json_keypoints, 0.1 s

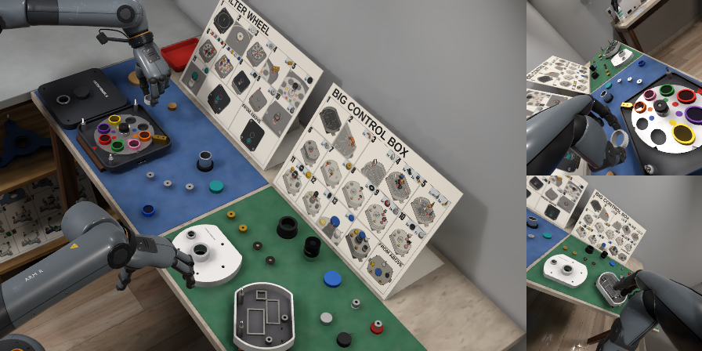R 465 -317 1073, 0 0 -100, 100 0 0, 96, tips 17 -13 122, 29 106 123, 6 107 125, -18 107 121. L 622 331 953, 0 0 -100, -36 93 0, 15, tips 16 -24 123, 25 -66 125, 6 -44 63, -13 -42 57. Base. Camera 291 -1117 2180, 30 64 -71, 93 -35 8
{"right": {"points": [465.1, -317.4, 1192.9, 407.0, -317.4, 1072.9, 523.0, -317.3, 1072.8], "thumb": [16.8, -12.6, 122.0], "index": [29.1, 106.0, 123.5], "middle": [5.6, 106.9, 124.6], "ring": [-18.0, 106.8, 121.1]}, "left": {"points": [621.4, 331.0, 1073.5, 615.5, 347.4, 953.5, 627.8, 315.2, 953.4], "thumb": [15.9, -24.4, 123.4], "index": [25.3, -66.5, 125.1], "middle": [5.6, -44.3, 63.1], "ring": [-13.5, -42.1, 57.2]}, "base": [0.0, 0.0, 0.000]}

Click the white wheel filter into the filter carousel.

{"right": {"points": [464.9, -317.2, 1193.1, 406.9, -317.2, 1073.1, 522.9, -317.1, 1073.0]}, "left": {"points": [592.1, 326.7, 1072.9, 588.1, 336.0, 952.9, 595.6, 316.8, 952.9], "thumb": [17.5, -32.3, 122.1], "index": [24.4, -58.5, 123.1], "middle": [5.6, -44.3, 63.0], "ring": [-13.2, -41.3, 57.6]}}
